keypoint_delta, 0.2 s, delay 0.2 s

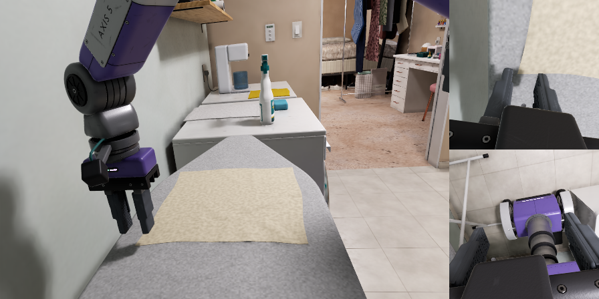R 439 113 513, 0 100 0, 100 0 -10, 94. L -171 265 404, 1 100 0, 99 -1 -15, 28. Camera 1185, -3 35 94, 100 10 0

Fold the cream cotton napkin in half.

R500500500 L502510501507499497499500501
